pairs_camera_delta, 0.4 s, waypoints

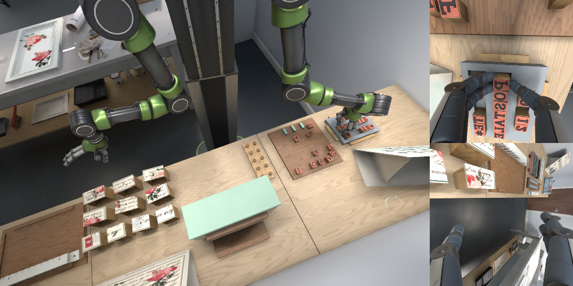R -552 77 828, -61 64 47, -64 -5 -77, 126, tips 0 -75 146, 12 74 147, -12 74 147. L 655 -85 989, 10 54 84, -26 -80 54, 23, tips 0 21 145, 12 -20 146, -12 -19 146. Base. Camera 1799, -10 -45 -89

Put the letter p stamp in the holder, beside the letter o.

R: position x=+0 y=+0 z=+0 rotation rx=+0.0 ry=+0.1 rz=+0.0 index index_x=+0 index_y=+0 index_z=+0 middle middle_x=+0 middle_y=+0 middle_z=+0 | L: position x=+4 y=+3 z=+2 rotation rx=+2.4 ry=-1.1 rz=+0.3 grip=-15 thumb thumb_x=+0 thumb_y=-7 thumb_z=-3 index index_x=+0 index_y=+7 index_z=-2 middle middle_x=+0 middle_y=+6 middle_z=-2 | base forward=+0 left=+0 turn_left=+0.0
